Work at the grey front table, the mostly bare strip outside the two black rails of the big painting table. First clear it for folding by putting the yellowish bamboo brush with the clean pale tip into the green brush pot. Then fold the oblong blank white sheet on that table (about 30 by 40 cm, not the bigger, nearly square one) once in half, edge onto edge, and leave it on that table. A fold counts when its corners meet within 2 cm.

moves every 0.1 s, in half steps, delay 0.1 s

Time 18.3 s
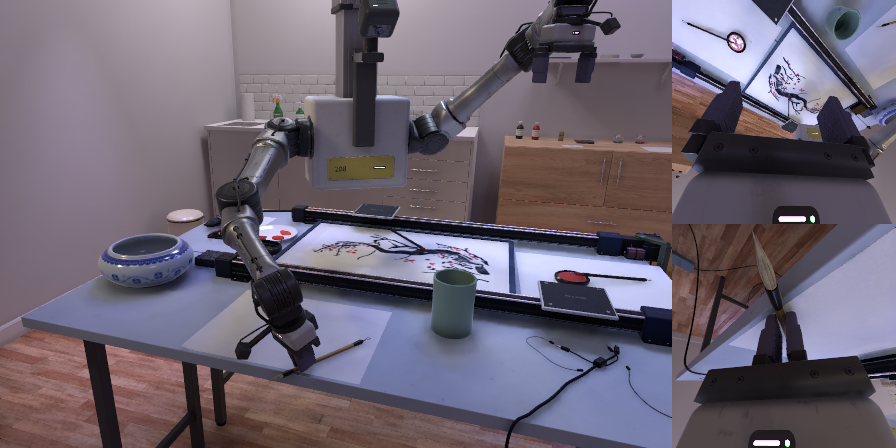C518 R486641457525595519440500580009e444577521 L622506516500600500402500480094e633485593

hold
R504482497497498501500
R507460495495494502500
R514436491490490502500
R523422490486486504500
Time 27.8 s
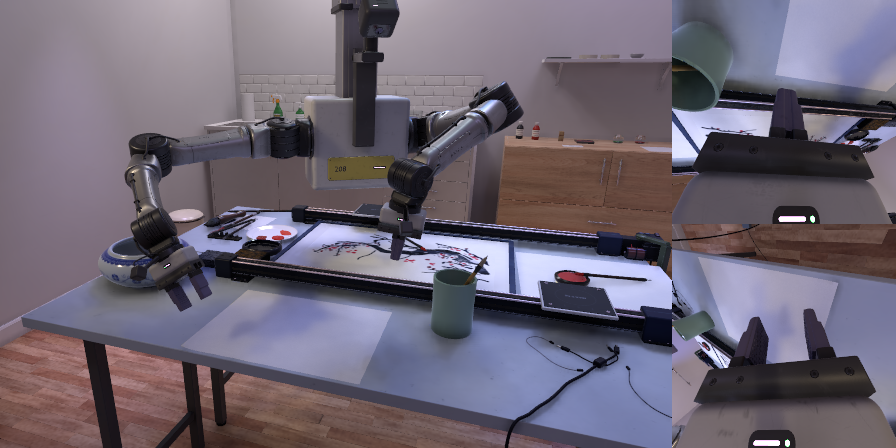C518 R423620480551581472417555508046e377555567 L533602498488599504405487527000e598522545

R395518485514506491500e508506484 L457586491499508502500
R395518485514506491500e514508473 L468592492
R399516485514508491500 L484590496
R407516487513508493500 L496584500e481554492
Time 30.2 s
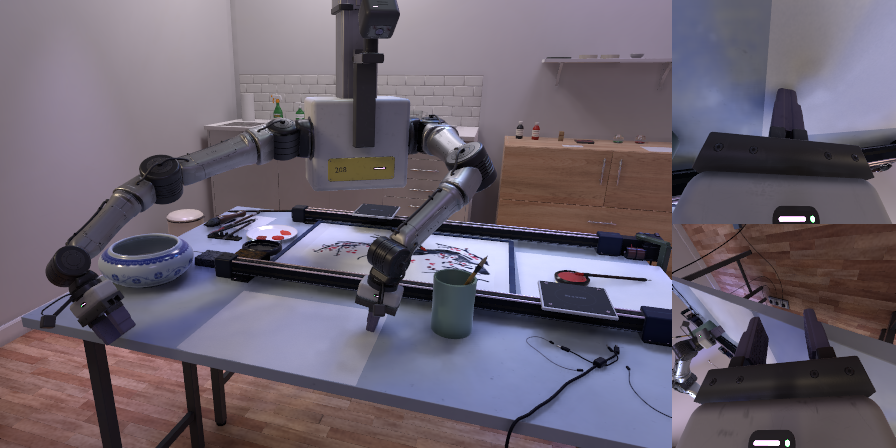C518 R386636474559579481425562525046e388567553 L520643495480598507407479531000e584557539

R497520501 L433504494510500532500
R497520501e513522493 L432504496510500532500
R500518500e512522495 L430506495512500533500
R499516502 L431506493512500533500
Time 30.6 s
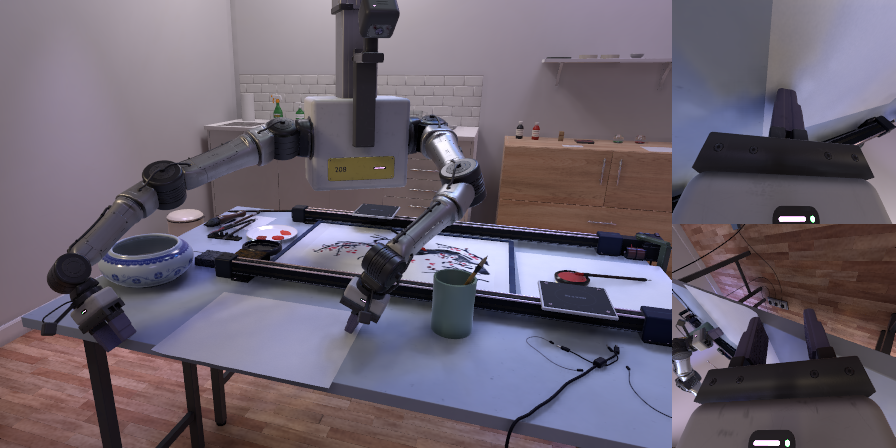C518 R386640474559579481425562525046e390571552 L507642493459590514414457528000e580567540

R499512502 L431506493510500532500
R499510502 L434506497508500531500
R499508502 L445506498507500526500
R499506502 L462506500506500519500
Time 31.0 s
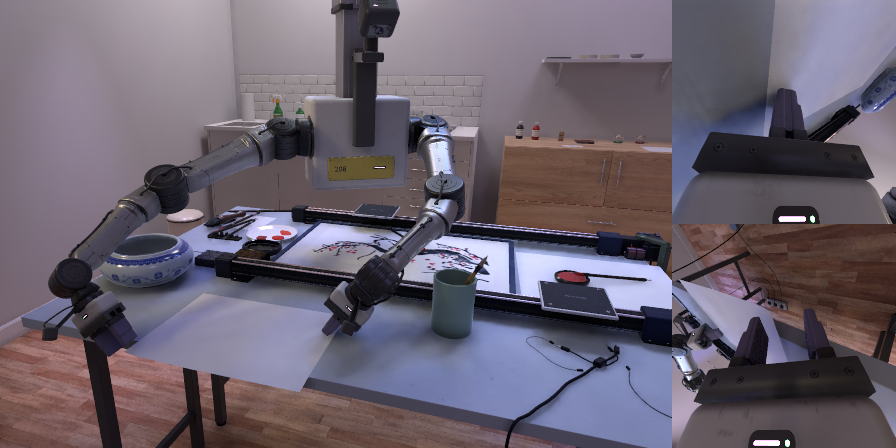C518 R386643474559579481425562525046e391573551 L494642491440577520427437524000e570578543

R499504502 L478508502
L490508502
hold
hold
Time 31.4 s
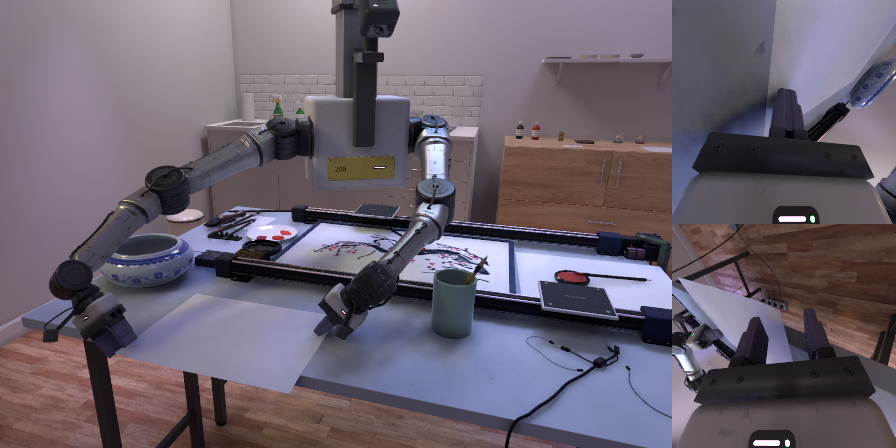C518 R386643474559579481425562525046e392574551 L491642491436573522430432523000e564581544

hold
hold
hold
R496500503
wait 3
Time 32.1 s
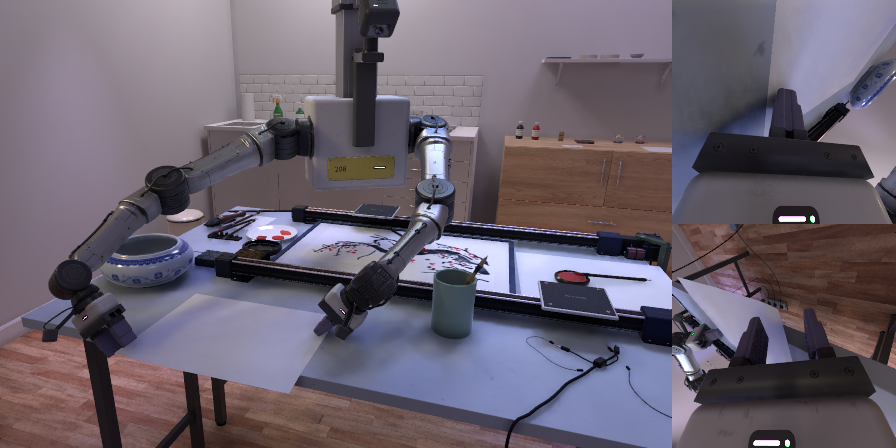C518 R386643475559579481425562525046e392574551 L490642491435573522430432523000e564581544

R515504497
R530508491500498500500 L496510503
R534508491
R530504491502500501460
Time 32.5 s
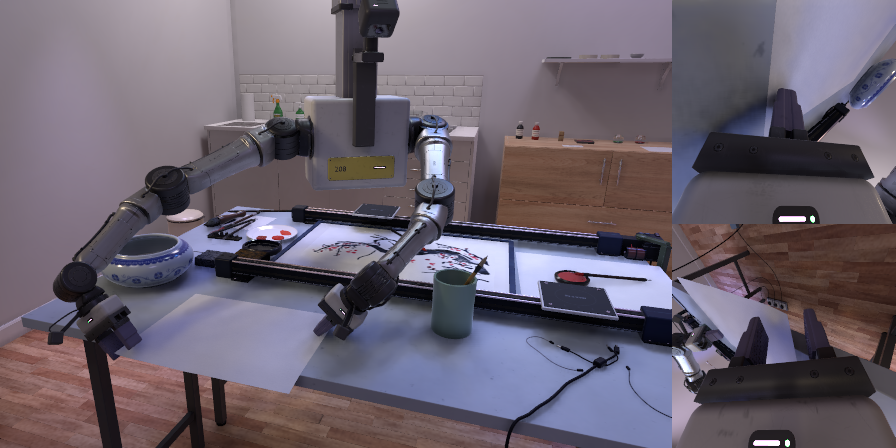C518 R390644473559579481425562524046e392574551 L490642491435573522431432523000e564581544

R515496497502500501460
R503490499500500500460
R496486503
R496484503500500500461
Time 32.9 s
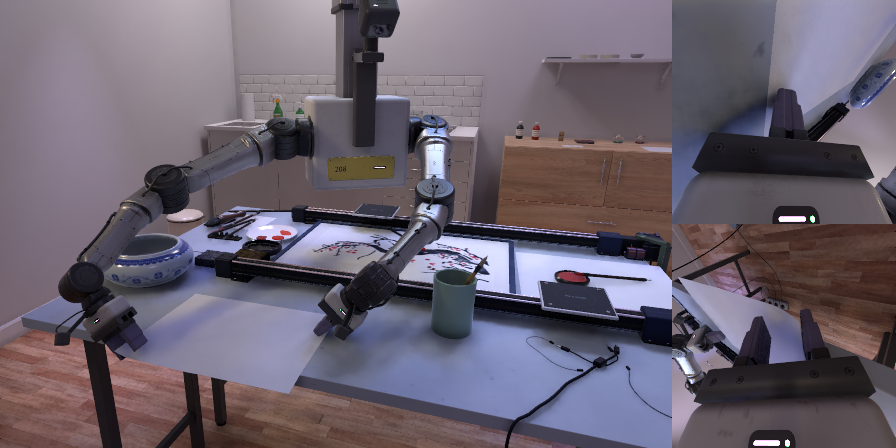C518 R393643472559579481425561524034e392573551 L490642491435573522431432523000e564581544

R496486503
R497490501
R497492501
R499494502
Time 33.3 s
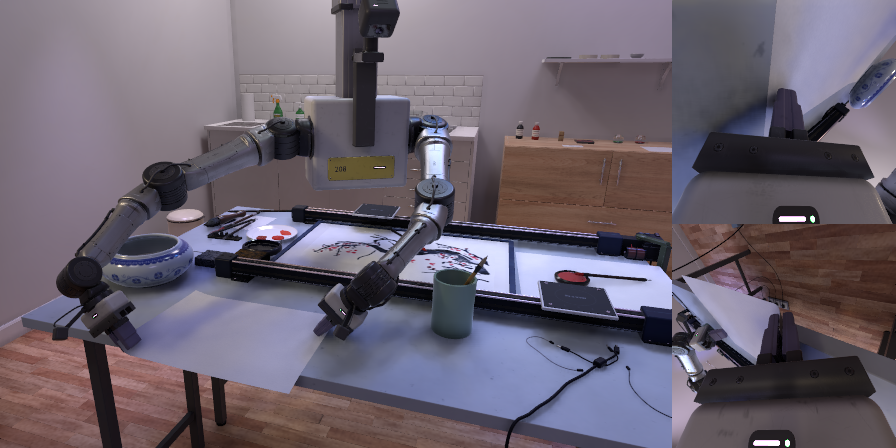C518 R392641472559579482425561524002e390572552 L490642491435573522431432523000e564581544

R496494503
R496494503 L497510505
R501492507501500503500 L499510511
R506490514503500508500 L503510520500500500500
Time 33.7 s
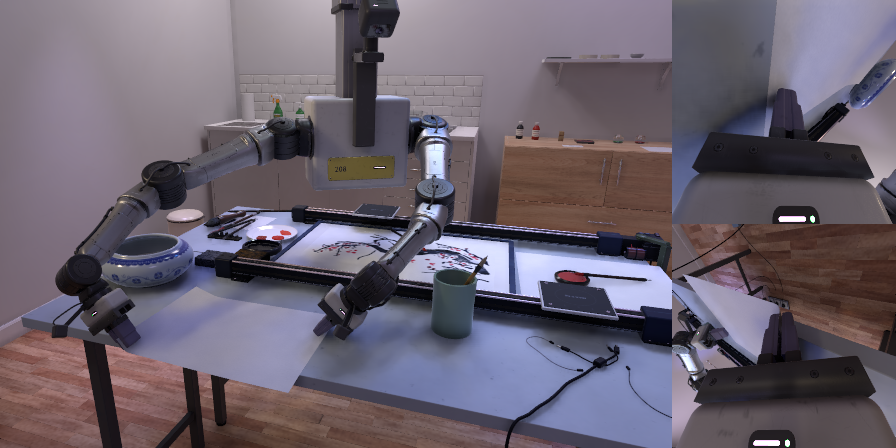C518 R392639472559579482425561524002e390571552 L490642491435573522431432523000e564581544

R512490529503500511500 L507510533e546496495
R517490541503500508500 L514510546e560492493
R521492550503500508500 L518510555e567492497
R522490552504500509500 L520510560
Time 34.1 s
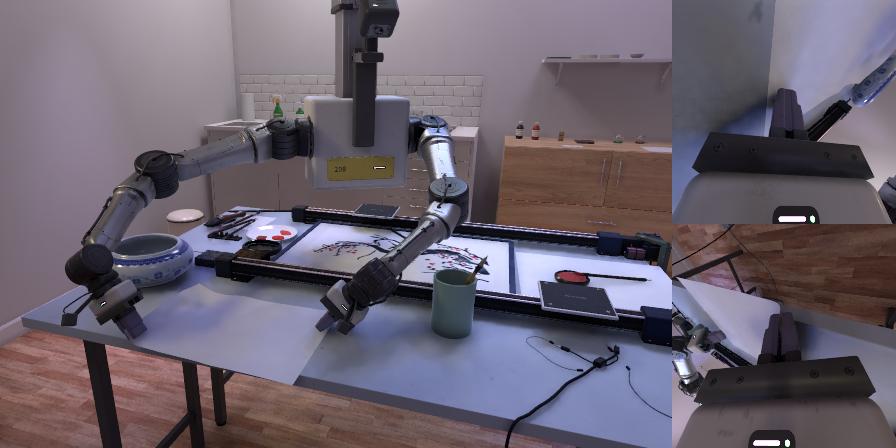C518 R395637478553583483421556525002e383566559 L492642497435573521431431523000e573580543

R521488550505500507500 L518510559
R520488544503500506500 L517510554
R516490533503498508500 L513510541
R513488523504498509500 L509510530
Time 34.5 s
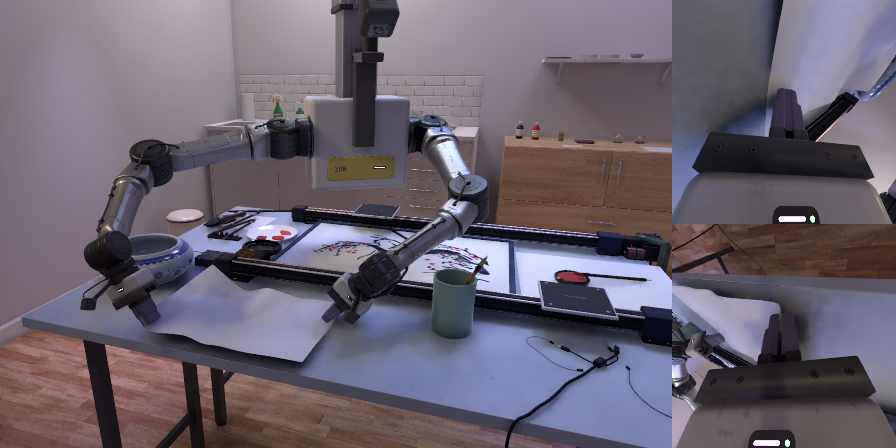C518 R399634488547587484418550527002e377560568 L495642507435573521431431523000e585578543

R517480507505500512500
R524470497506500514500 L503510511
R533460493506500519500
R537456490508500523500
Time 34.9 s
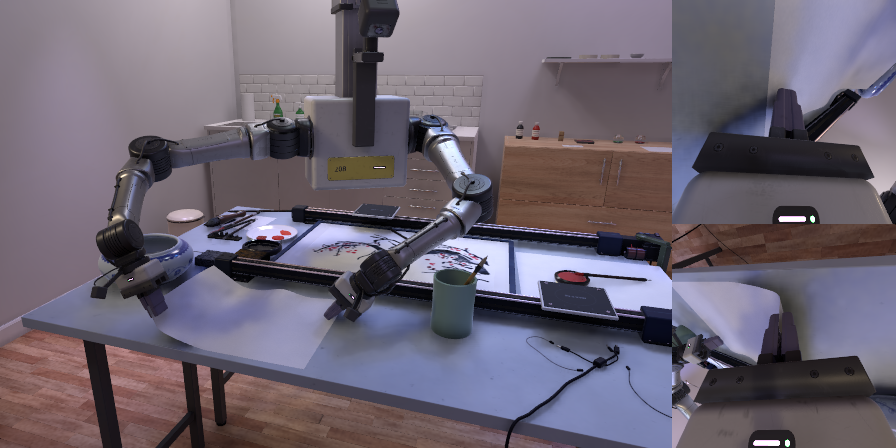C518 R403629488539591488413541528002e376557570 L496642509435573521431431523000e588578543

R539456491510500528500
R537458490512500533500
R537460490511500535500
R540462489513500536500
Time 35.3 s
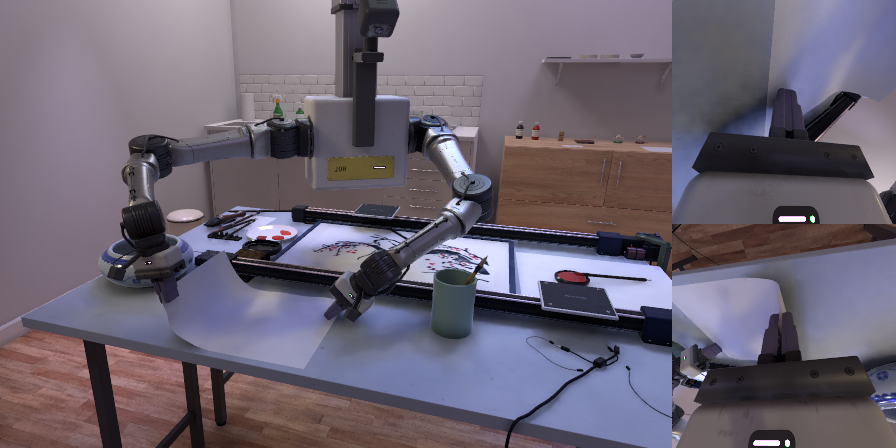C518 R411619486518598494407519530002e378555566 L496642509435573521431431523000e588578543

R544464489513500536500
R548466487513500536500
R548470487511500535500
R545474488512498533500
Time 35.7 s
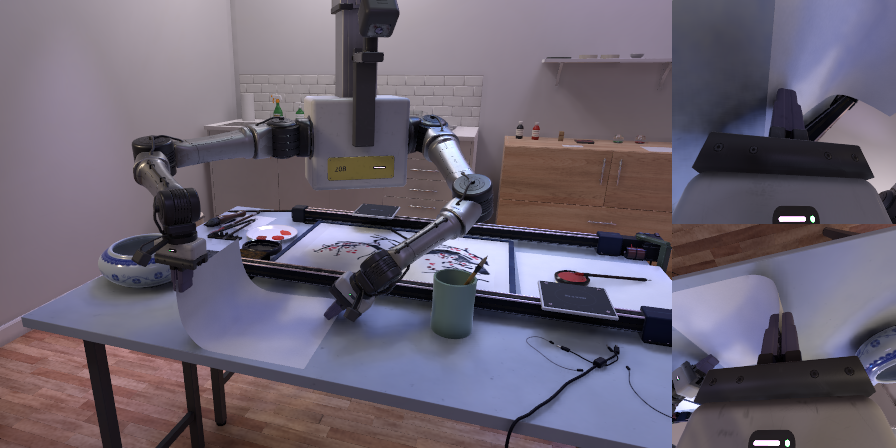C518 R420611483492600502405492531002e384554555 L496642509435573521431431523000e588578543

R536482492509498525500
R525488495507500517500
R512496499504500509500
hold
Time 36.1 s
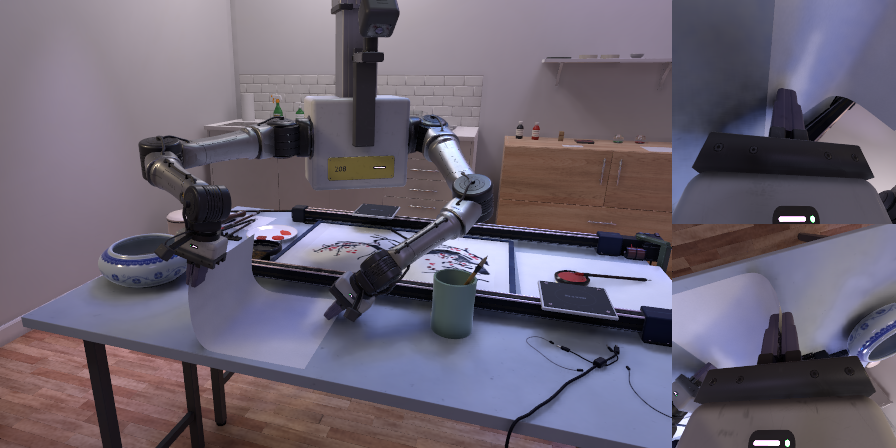C518 R427607481475597508408474529002e392553545 L496642509435573521431431523000e588578543

hold
hold
hold
hold
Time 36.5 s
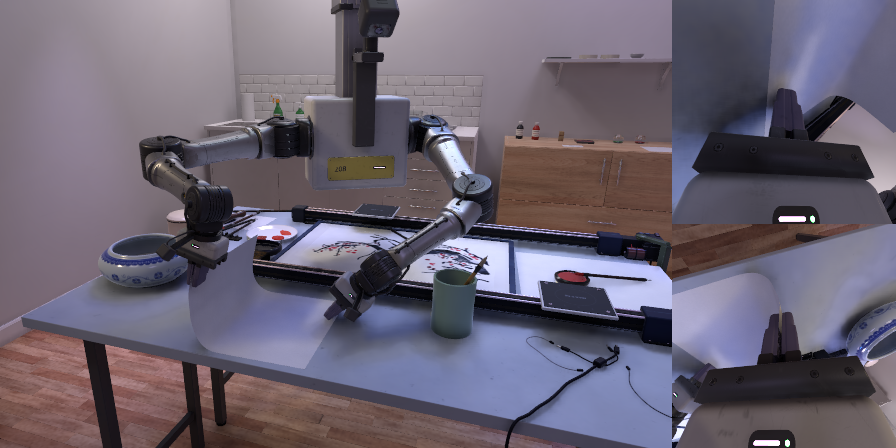C518 R427607481475596508408474529002e393553544 L496642509435573521431431523000e588578543

R503504504
hold
R503504504
hold
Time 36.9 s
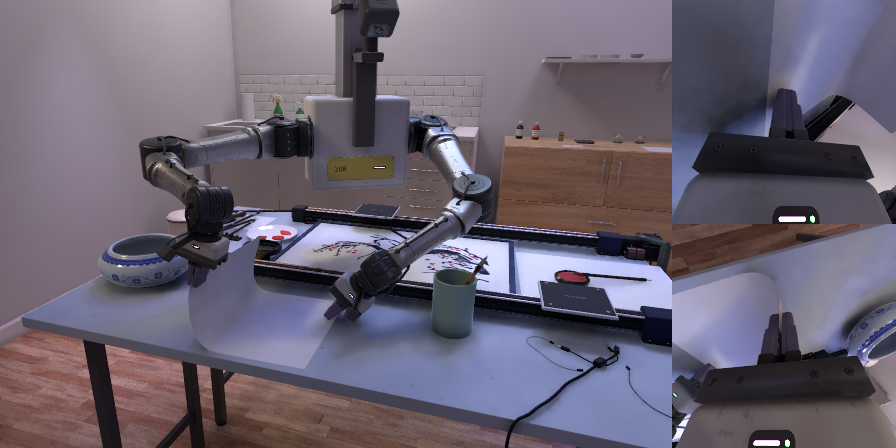C518 R427607481475597508408474529002e393553544 L496642509435573521431431523000e588578543

hold
hold
hold
R514500499502500505500
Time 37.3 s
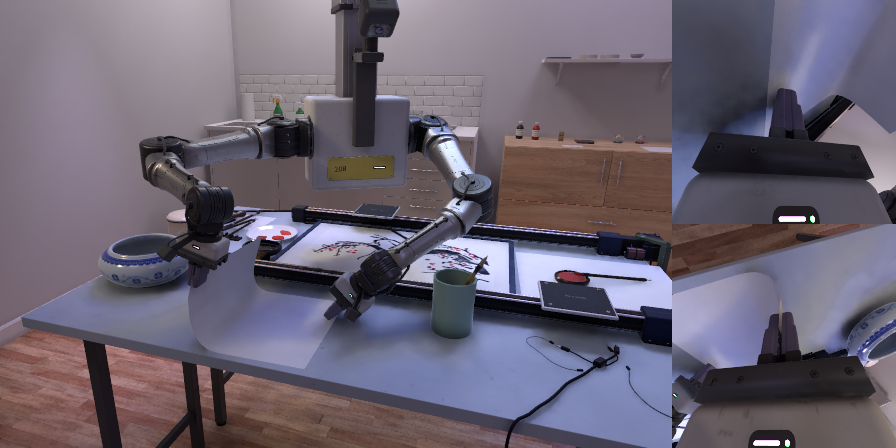C518 R427608481475597508408474529002e393553544 L496642509435573521431431523000e588578543

R528502494504500514500
R546502486507500522500
R555504482508500527500
R563506479511498531500
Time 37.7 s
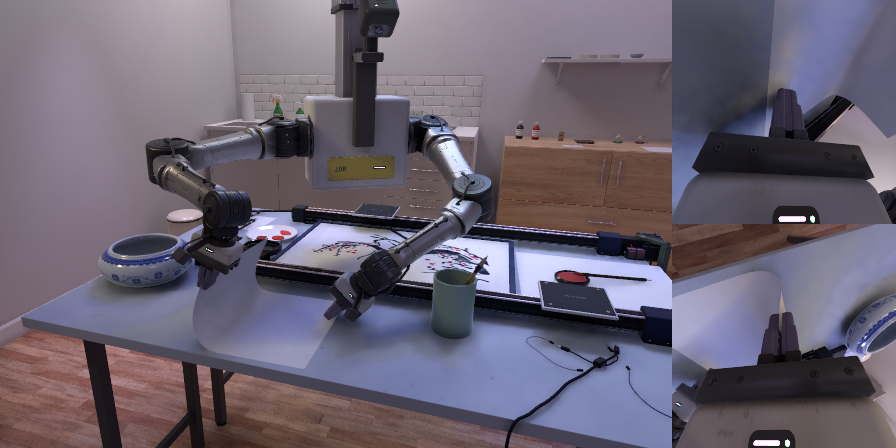C518 R434608478464593511412463528002e399553539 L496642509435573521431431523000e588578543

R565510480511498531500e589494438
R564518482508498527500e591484444
R559524482507500522500e591480451
R559534483506500519500e589496461
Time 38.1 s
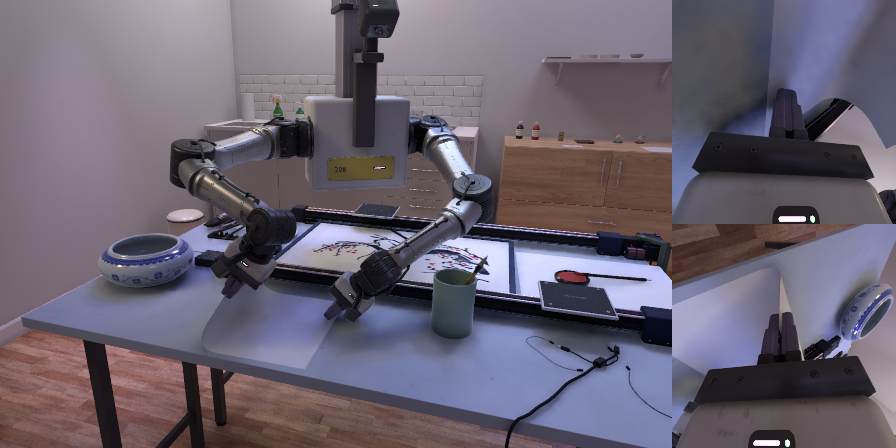C518 R447610474446582517421443524002e417552526 L496642509435573521431431523000e588578543

R558542485505500516500e590504466
R554550488504500514500e584520474
R550550486503500511500e580532481
R548556487e573542486
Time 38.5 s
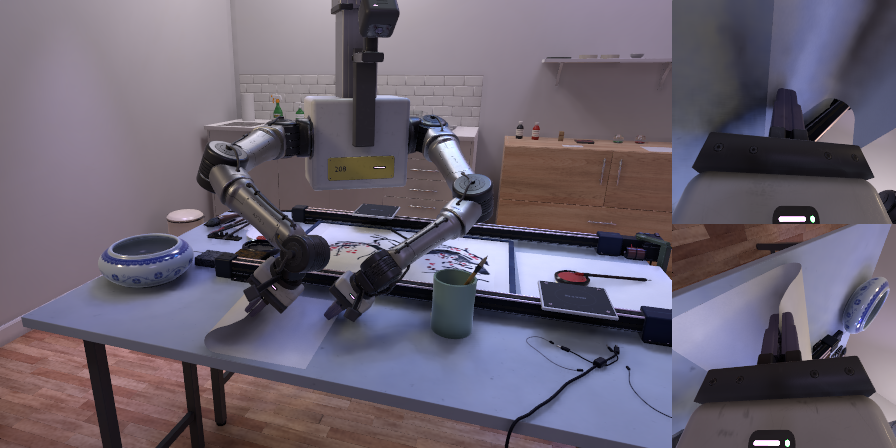C518 R459619470437575520428434522002e436553519 L496642509435573522431431523000e588578543

R544558489501498503500 L500508504
R535550494499498502500 L500496504
R525536495 L502484505
R514520496 L507474499e512474495
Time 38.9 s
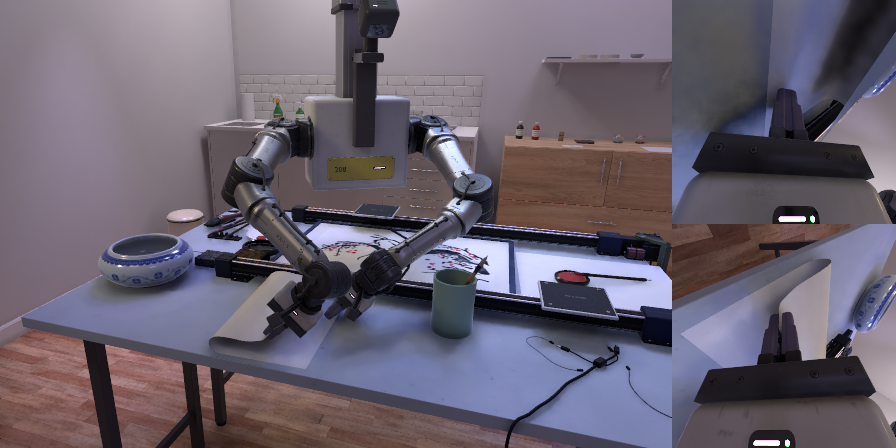C518 R467630468435573520430432521002e450562517 L496641510435573522431432523000e588578543

R506508497 L516470491500498500500
R510506494 L524464488500496500500
R522512493 L527456492
R533516493 L521450495
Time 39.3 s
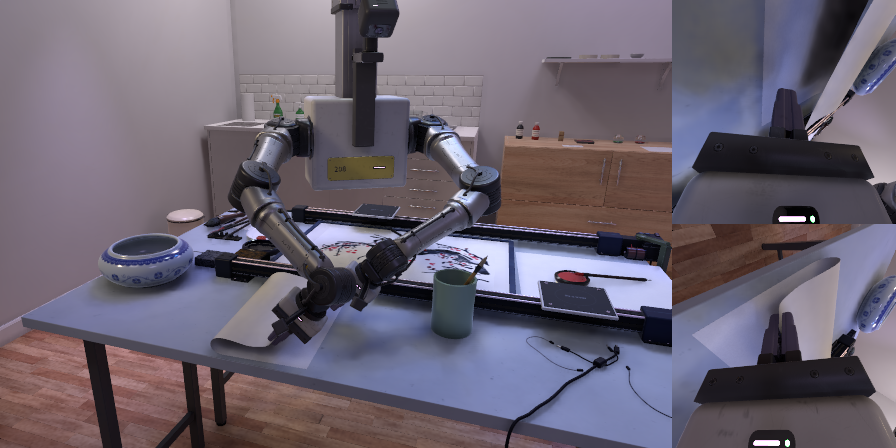C518 R470633467435573520430432521002e454565517 L500634508435573520430432522000e592572543

R534516491 L514448494
R530516491 L506454497
R523514492 L503466499e510474498
R515510497 L500484500e501484498
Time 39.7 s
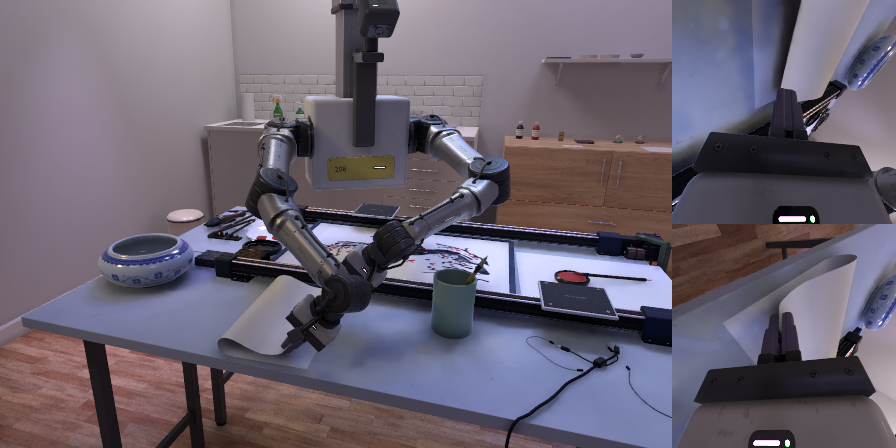C518 R477636465435573520430432521002e463569518 L503624507435573520430432522000e597566542

Le500494500
hold
hold
L500498500
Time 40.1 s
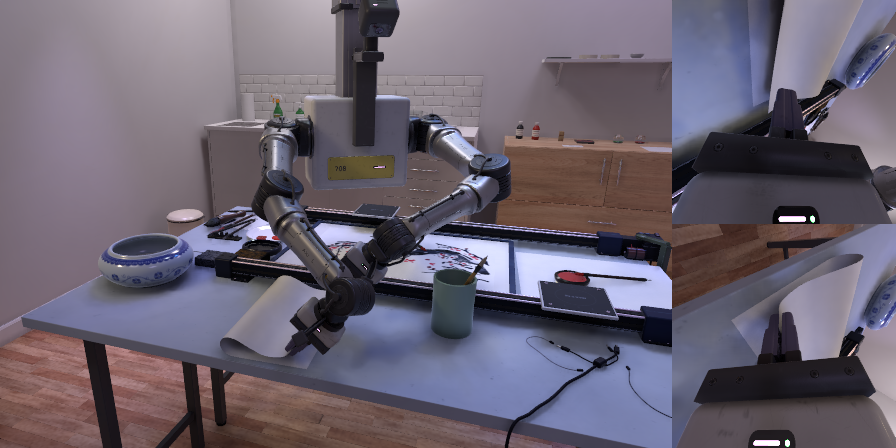C518 R478637465435573520430432521002e467570518 L503623507435573520430432522000e597564542

hold
R499498497
R500498496
L500500500
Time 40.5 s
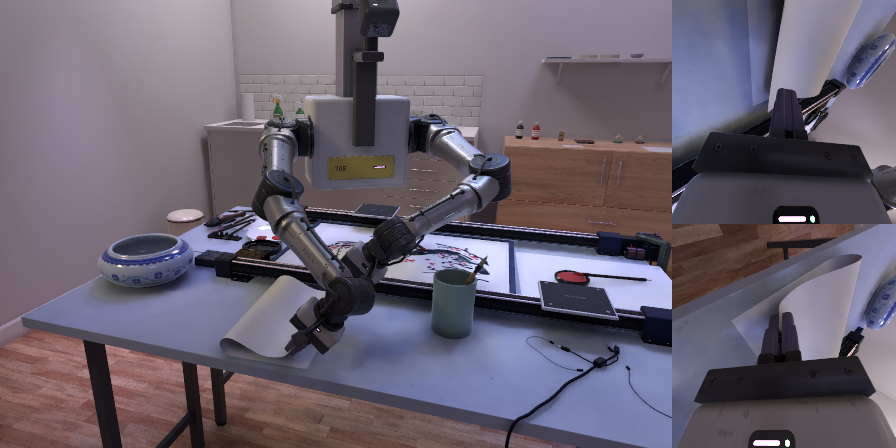C518 R478637464435573520430432521002e467570518 L503622507435573520430432522000e597564542

hold
R500500500501500503500
hold
hold
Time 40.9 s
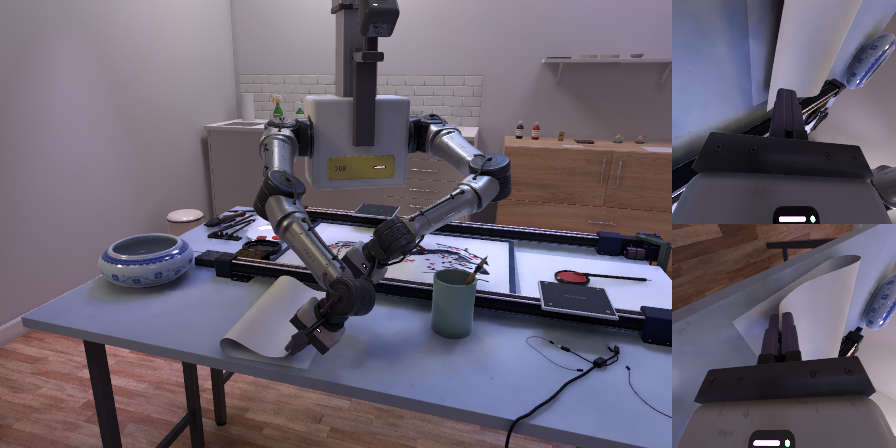C518 R478636464435573520430431521002e468570518 L503622507435573520430432522000e597564542

hold
R508508497 L486498506
R516514495 L469498511
R518516496 L457502513
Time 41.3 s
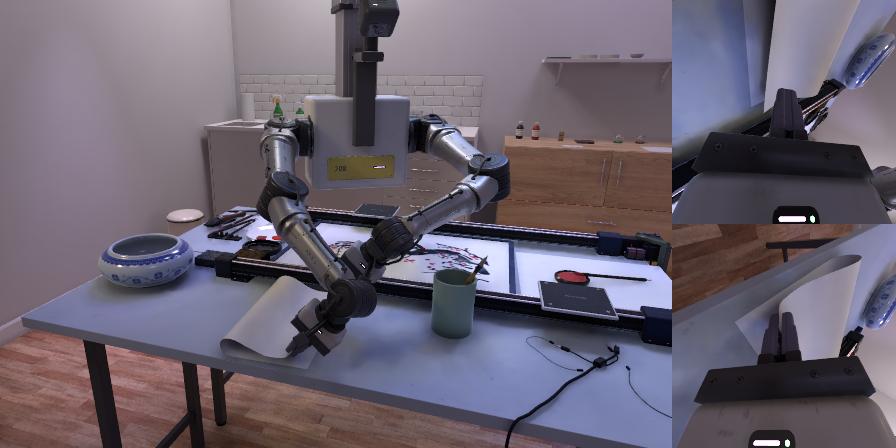C518 R479637464435573520430431521002e470571519 L501622508435573521430432522000e597564542

R510516498 L454510514
R503516499 L465526511
R500516500 L478540507
L492550503e485526503
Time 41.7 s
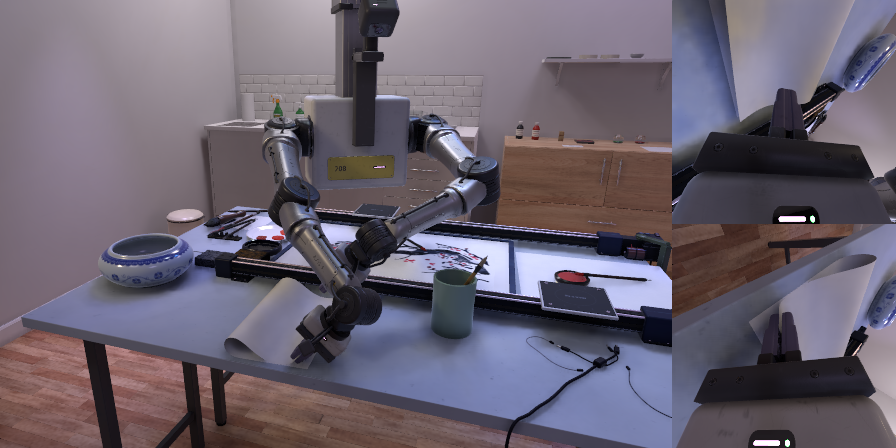C518 R481641463434573520430431521002e476575521 L493626510435573521430432522000e590566541

L499550502
L502548501
L502544501
L500534500
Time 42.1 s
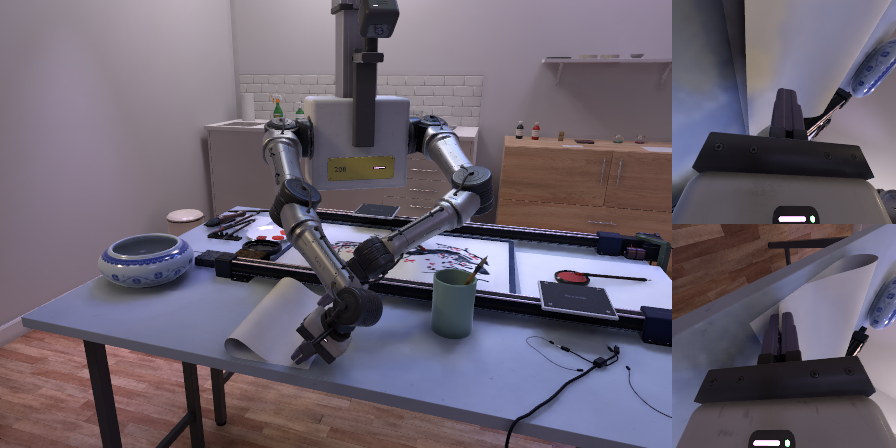C518 R481641463434573520431431521002e477576521 L492636511435573521430432522000e587572542

L500522500
L502516501
L502514501
L500510500
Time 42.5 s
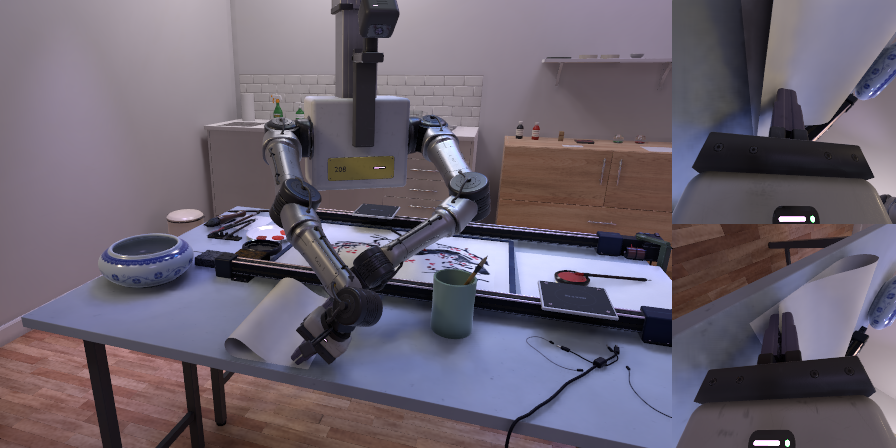C518 R481641463434573520431431521002e477576521 L492641511435573520430432522000e586576543

hold
hold
hold
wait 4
R499500502501500498512 L501504503
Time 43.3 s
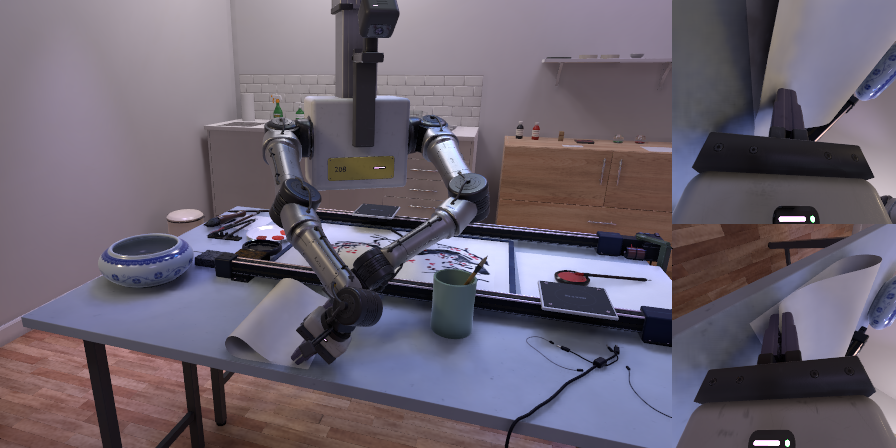C518 R481641463434573520431431521002e477576521 L492642510435573521430432522000e586577543

R499494502 L501506503
R500490500
R500490500
R501494503
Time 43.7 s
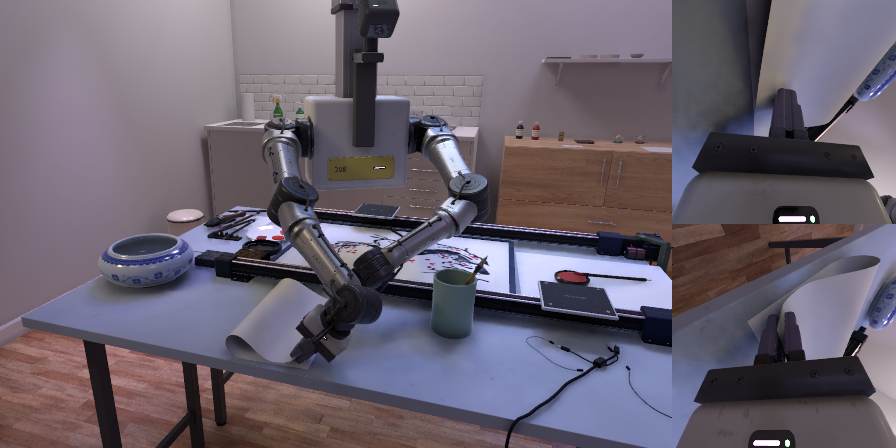C518 R481640463435573520430432521011e475575520 L492642510435573520430432522000e586577543

R502494501
R513484498
R523472494
R527464492500498500500
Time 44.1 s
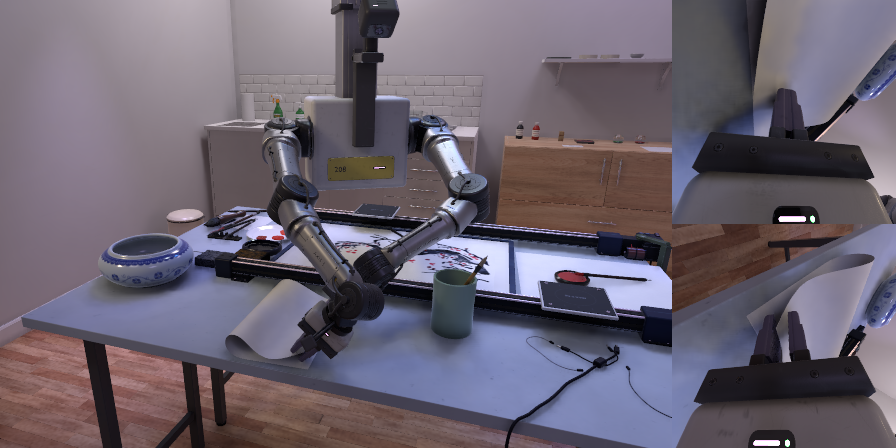C518 R483637463435573520430432521014e476574520 L492642510435573521430431522000e586577543

R525460491501494498500
R517454493504486493500
R506450497507476488500e445442480
R498446499508470484500e432436480
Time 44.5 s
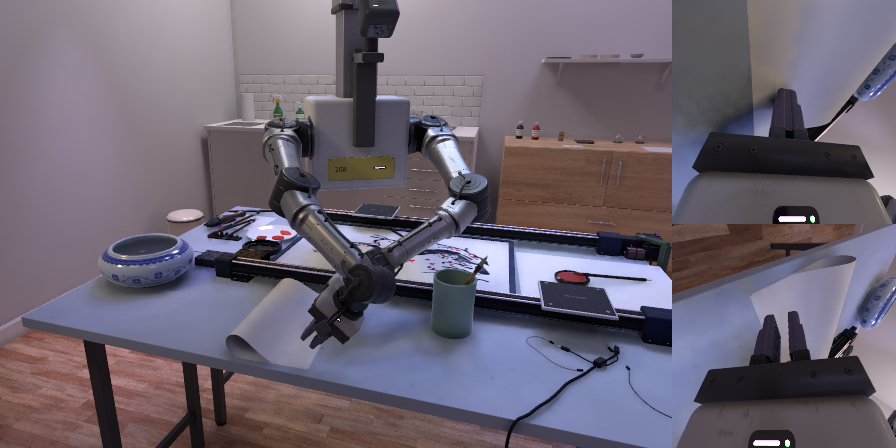C518 R487628461436575517426434514014e476568519 L492642510435573520430431522000e586577543

R496448503508468484540e430440488
R489458508509468482540
R478470511509468482540
R468482517509468482540
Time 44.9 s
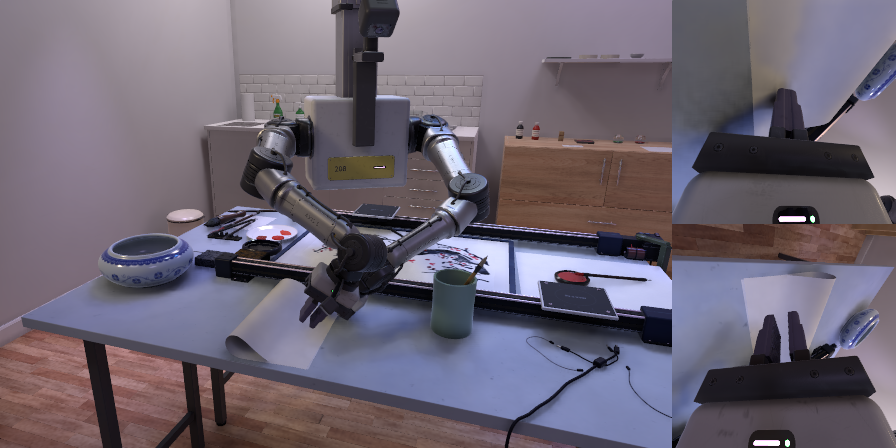C518 R486618462443582507418443492016e461556516 L492642510435573520430431522000e586577543

R464488522508466484540
R460496524508466484540
R460498524511468483540
R461500527511468483540
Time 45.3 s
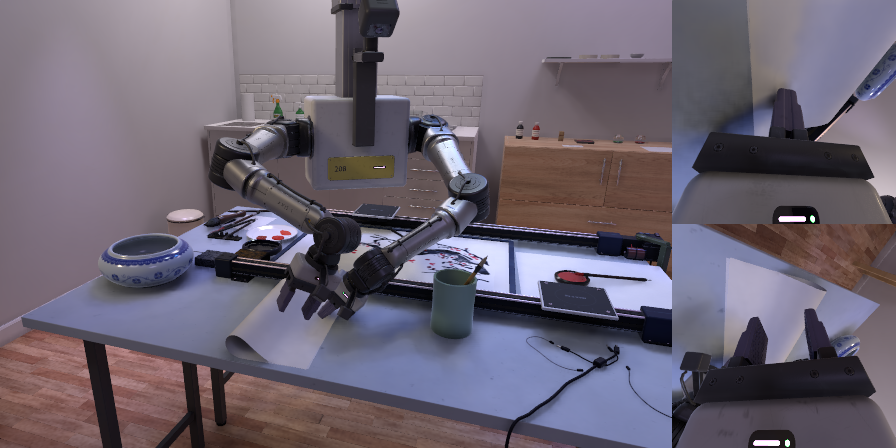C518 R478616466452588499417454468052e443551517 L492642510435573521430431522000e586577543

R463500528508468484532
R466500530508468484500e429488523
R471502534509468482500e432490525
R474504541509468482500e432494530
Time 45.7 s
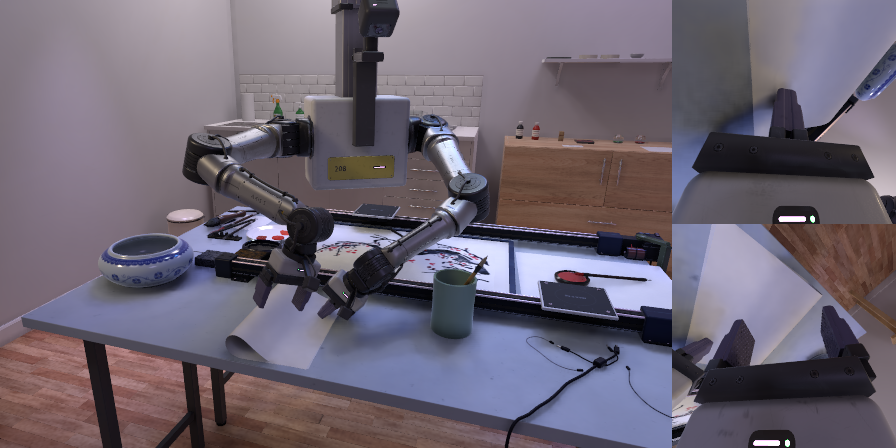C518 R470615472464593495423467445088e427549522 L492642510435573520430431522000e586577543

R474506545509468482500e434500531
R477506551508466484500e438502533
R484508557508466484500e441504534
R489510560511468483500e446506535
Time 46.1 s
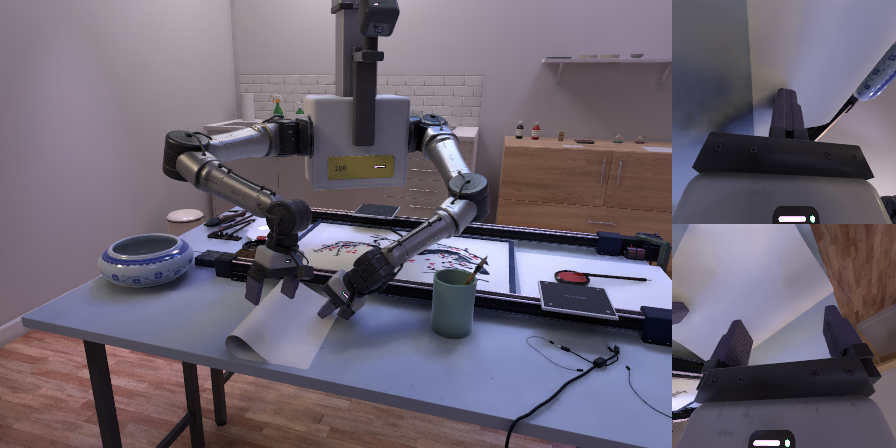C518 R465616482477597493436480426089e413548529 L492642510435573521430431522000e586577543

R491512561511468483500e450504535
R492510562508468484500
R492510562508468484500
R492514557508468484500
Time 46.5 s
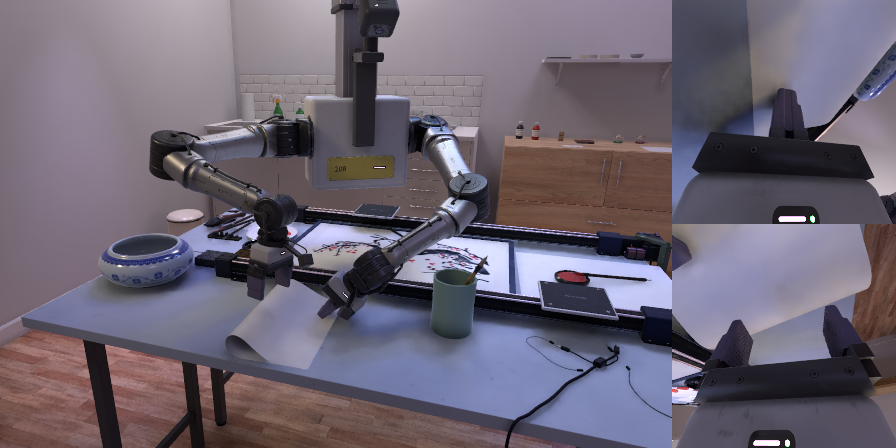C518 R463618495490599496454492412089e402549536 L492642510435573521430431522000e586577543

R492518550508470484500
R491528538507480490500
R490540524505492496500
R488548514501498498500
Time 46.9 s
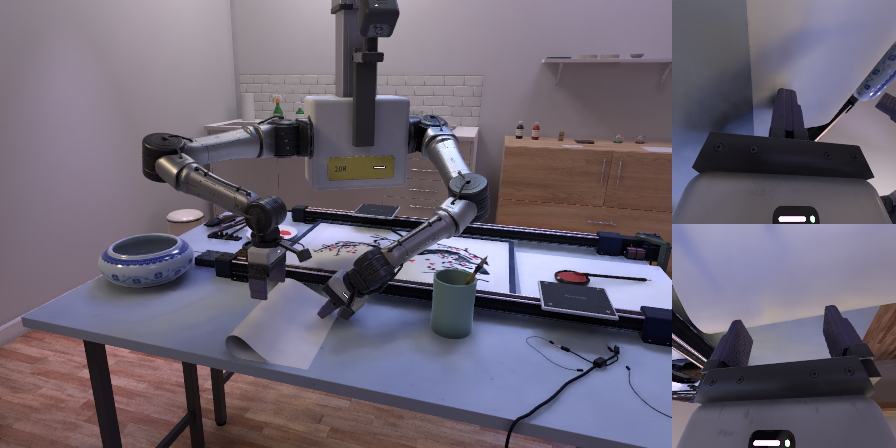C518 R461623504499600500470500405089e395551543 L492642510435573521430431522000e586577543

R486550509
R484544505
R481538506
R478536507
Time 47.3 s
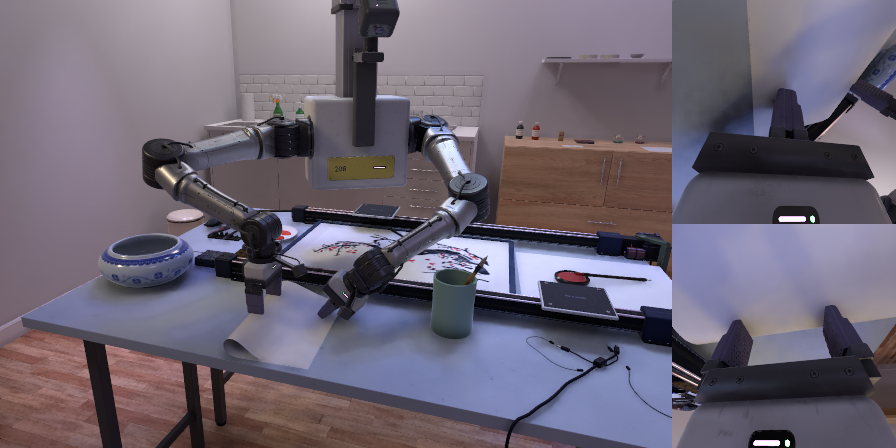C518 R458633506500600500471500404089e393556544 L492642510435573521430431522000e586577543

R480536508e494506506
R483530507
R488524505
R494522503
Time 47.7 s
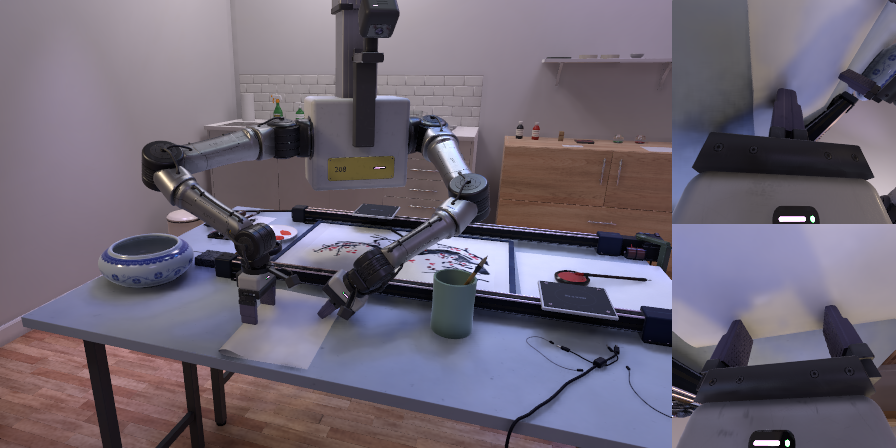C518 R454640507500600500470500404089e392557546 L492642510435573521430431522000e586577543

R499520502
hold
R500504500
hold
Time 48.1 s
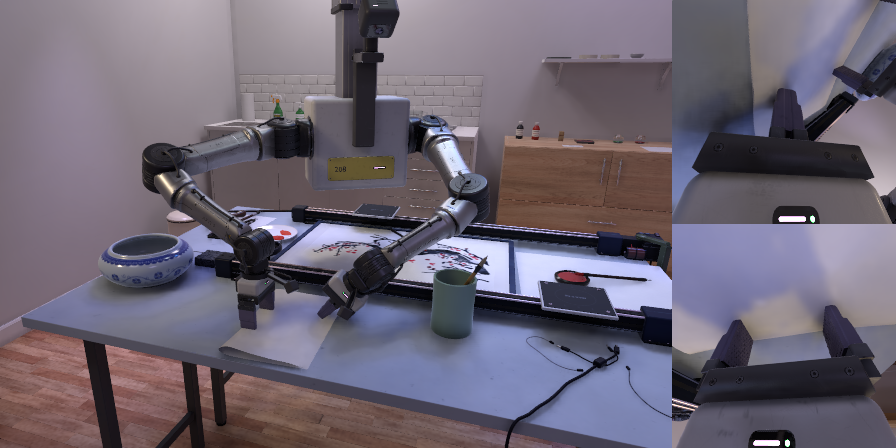C518 R454643507500600500470500404089e392559546 L492642510435573521430431522000e586577543

hold
R499482502
R501460503
R504440509
R510434523
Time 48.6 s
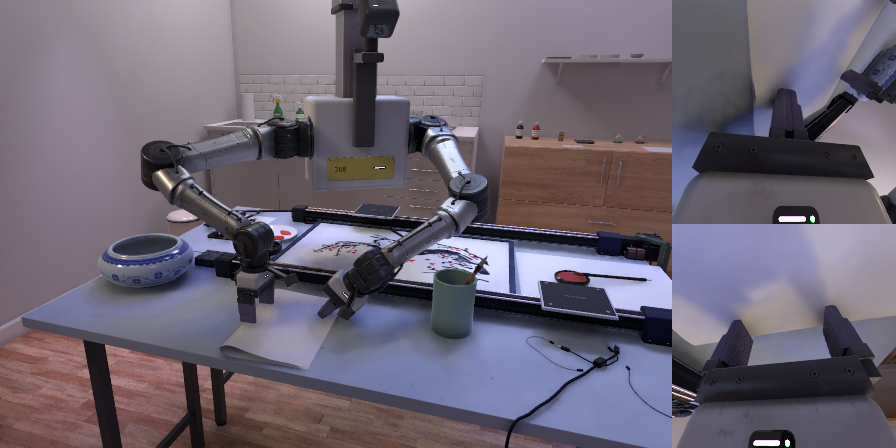C518 R454637507500600500470500404089e391557547 L492642510435573520430431522000e586577543

R521450550
R532476571e494490506
R525508563
R513530541
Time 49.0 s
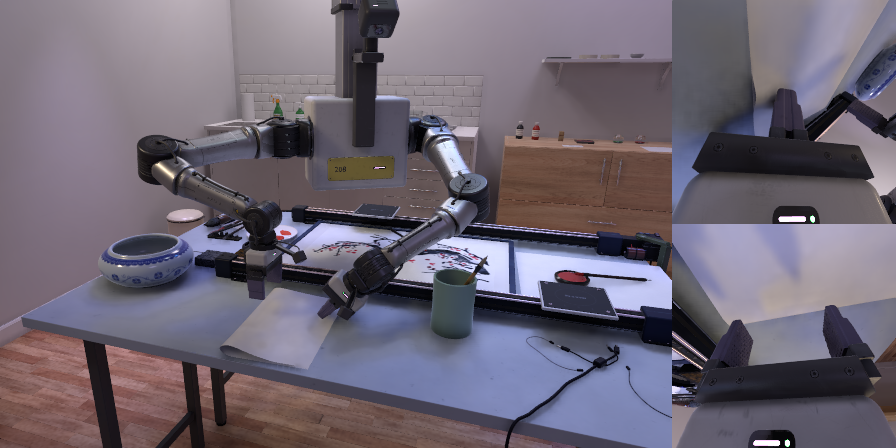C518 R459629518500600500470500404089e389554549 L492642510435573521430431522000e586577543

R500548521
R495552509
R494544503
R497532501
